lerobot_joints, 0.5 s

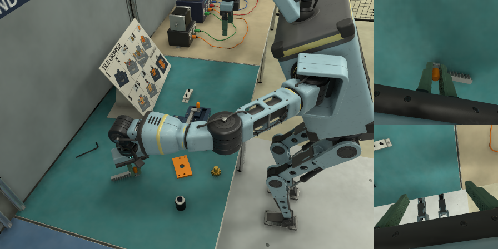R joints 139 36 -81 112 -65 103 -101, 409 -139 256, 0 0 -100, 0 -100 0, 110. L joints 116 54 -92 51 91 -87 -56, 591 548 39, 0 1 -100, 80 60 0, 13. Torso joints 400. Base. Camera 176 1073 880, 26 -66 -70, -95 -30 -7
{"right_j1.pos": 139.1, "right_j2.pos": 36.4, "right_j3.pos": -81.2, "right_j4.pos": 111.5, "right_j5.pos": -65.1, "right_j6.pos": 103.0, "right_j7.pos": -100.6, "right_grip.pos": 100, "left_j1.pos": 115.6, "left_j2.pos": 53.7, "left_j3.pos": -92.0, "left_j4.pos": 51.1, "left_j5.pos": 91.0, "left_j6.pos": -86.7, "left_j7.pos": -55.8, "left_grip.pos": 12, "t1.pos": 400.3, "forward.pos": 0.0, "left.pos": 0.0, "turn_left.pos": 0.0}

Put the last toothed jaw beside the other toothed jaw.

{"right_j1.pos": 139.3, "right_j2.pos": 36.4, "right_j3.pos": -81.1, "right_j4.pos": 111.5, "right_j5.pos": -64.9, "right_j6.pos": 103.1, "right_j7.pos": -100.5, "right_grip.pos": 100, "left_j1.pos": 119.6, "left_j2.pos": 57.7, "left_j3.pos": -93.7, "left_j4.pos": 60.0, "left_j5.pos": 91.5, "left_j6.pos": -88.3, "left_j7.pos": -58.2, "left_grip.pos": 0, "t1.pos": 399.4, "forward.pos": 0.0, "left.pos": 0.0, "turn_left.pos": 0.0}
